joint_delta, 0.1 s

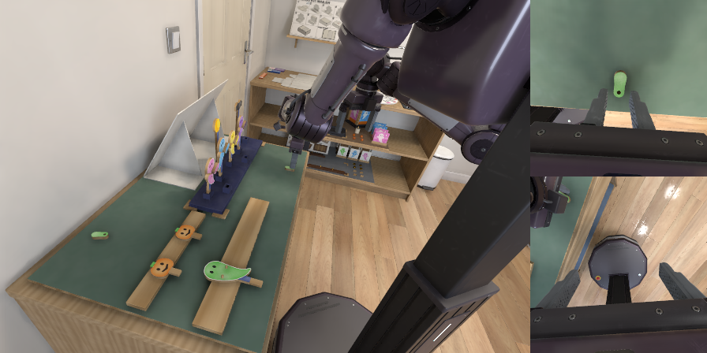R joints 0 1 -32 114 1 -114 32, 374 -37 1039, 0 0 -100, 0 -100 0, 110. L joints 23 5 -26 58 -48 -71 125, 494 95 837, 0 0 -100, 84 -54 0, 30. Torso joints 922. Base. Camera -296 553 1383, 75 -33 -57, -33 -94 11

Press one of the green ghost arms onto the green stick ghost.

L507500487481515515491500 B500500500
